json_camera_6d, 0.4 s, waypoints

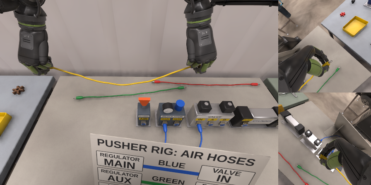R 198 -97 470, 9 32 94, 25 91 -34, 10, tips 15 33 124, 23 58 125, 6 58 125, -10 43 55, -22 42 51. L -325 -94 475, -10 29 95, 24 -92 30, 7, tips 15 -36 124, 23 -58 124, 6 -58 125, -10 -43 56, -22 -42 51. Base. Camera 598, 0 -61 -80
{"right": {"position": [0.198, -0.097, 0.470], "rotation": [0.964, -0.268, 0.000, 0.252, 0.907, -0.336], "gripper": 0.010, "thumb": [0.015, 0.033, 0.124], "index": [0.023, 0.058, 0.125], "middle": [0.006, 0.058, 0.125], "ring": [-0.010, 0.043, 0.055], "little": [-0.022, 0.042, 0.051]}, "left": {"position": [-0.325, -0.094, 0.475], "rotation": [-0.967, -0.255, -0.022, 0.237, -0.924, 0.301], "gripper": 0.007, "thumb": [0.015, -0.036, 0.124], "index": [0.023, -0.058, 0.124], "middle": [0.006, -0.058, 0.125], "ring": [-0.010, -0.043, 0.056], "little": [-0.022, -0.042, 0.051]}, "base": [0.000, 0.000, 0.000]}

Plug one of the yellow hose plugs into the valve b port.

{"right": {"position": [0.228, -0.129, 0.390], "rotation": [0.927, -0.374, -0.003, 0.367, 0.910, -0.193], "gripper": 0.000, "thumb": [0.018, 0.056, 0.116], "index": [0.022, 0.048, 0.122], "middle": [0.005, 0.046, 0.120], "ring": [-0.011, 0.044, 0.055], "little": [-0.021, 0.042, 0.051]}, "left": {"position": [-0.277, -0.123, 0.391], "rotation": [-0.940, -0.339, -0.031, 0.328, -0.926, 0.185], "gripper": 0.000, "thumb": [0.016, -0.054, 0.117], "index": [0.022, -0.051, 0.121], "middle": [0.005, -0.048, 0.120], "ring": [-0.011, -0.043, 0.055], "little": [-0.021, -0.042, 0.051]}, "base": [0.000, 0.000, 0.000]}
